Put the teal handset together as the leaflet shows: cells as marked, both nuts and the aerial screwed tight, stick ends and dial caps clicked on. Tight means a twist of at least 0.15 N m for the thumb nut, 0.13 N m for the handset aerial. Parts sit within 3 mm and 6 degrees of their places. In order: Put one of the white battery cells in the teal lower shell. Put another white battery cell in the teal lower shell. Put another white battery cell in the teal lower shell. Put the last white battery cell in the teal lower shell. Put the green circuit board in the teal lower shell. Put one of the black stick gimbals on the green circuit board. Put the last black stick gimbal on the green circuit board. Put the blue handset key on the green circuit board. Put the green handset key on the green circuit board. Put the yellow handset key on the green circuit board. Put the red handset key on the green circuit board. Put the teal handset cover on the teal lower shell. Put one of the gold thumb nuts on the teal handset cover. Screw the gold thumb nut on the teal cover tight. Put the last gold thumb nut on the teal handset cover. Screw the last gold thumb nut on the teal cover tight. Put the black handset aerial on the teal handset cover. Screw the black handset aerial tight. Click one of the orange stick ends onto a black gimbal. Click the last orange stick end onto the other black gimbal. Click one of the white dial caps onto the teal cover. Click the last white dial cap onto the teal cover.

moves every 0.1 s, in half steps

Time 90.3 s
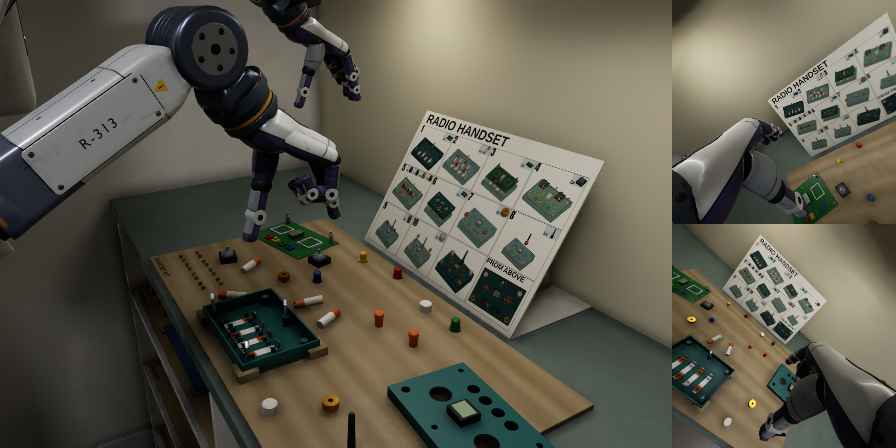C524 R488564395500600500582500558067t515490624i515600625m506543574r490540567l478539560e411551335 L497548496500600500418500443096t515512623i521394624m504394625r487393622l472396602e416488538

R505502526500468500500t500513501i500487500e529494498
R509504541500450500500i500491499
R511508555500432500500i500489500
R512514565500420500500t500503498i500488500
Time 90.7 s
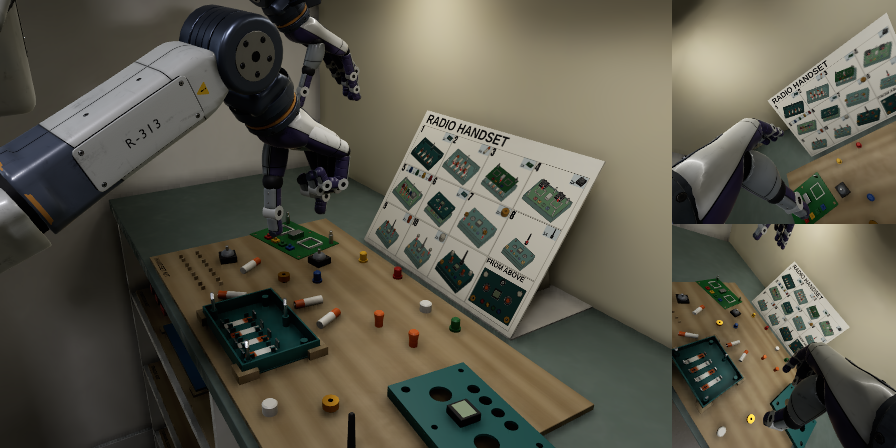C524 R490565403500600499556500583043t515504625i515580625m506543574r490540567l478539560e419548334 L497548496500600500418500443096t515512623i521394624m504394625r487393622l472396602e416488538

R514522571500414500500t500507499i500488500
R514528573502414499500t500510500i500489500
R514536571502414499500t500511500i500495500
R512544571502414499500t500511500i500496500e609470534
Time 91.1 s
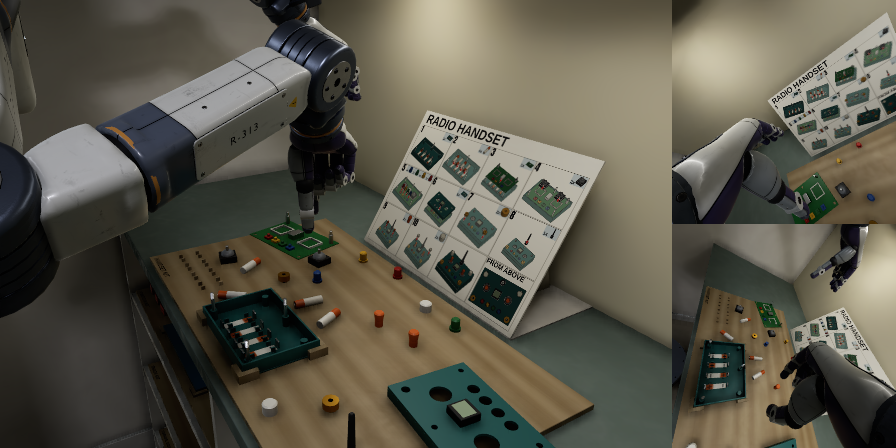C524 R492571417500600499502501600026t515515625i515569626m506543574r490540567l478539560e439540334 L497548496500600500418500443096t515512623i521394624m504394625r487393622l472396602e416488538

R512558571500414500500t500510500e604496558
R512570573500412500500t500499500e595528585
R514586573502414499500t500511498i501487497m500500498r500500498l501500498
R512604571502414501500t500505500i500499500m500501500r500500499l501500500
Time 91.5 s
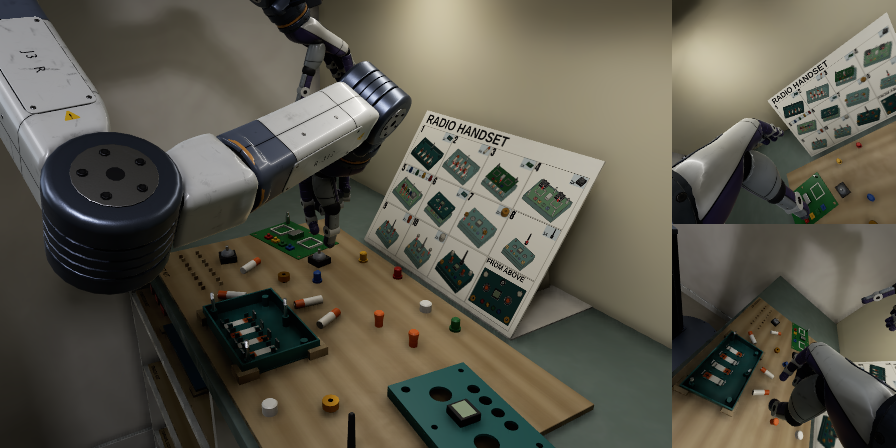C524 R495585430500600500448500586014t515524624i516562624m506543573r490540566l479539559e457543348 L497548496500600500418500443096t515512623i521394624m504394625r487393622l472396602e416488538

R510618564502424499500m500500501e551552613
R508626552500438500500t500506499i500498499m500500501l500501500
R505618534499458498500t499500500i500503500l500501500
R502602520499476498500t500499500
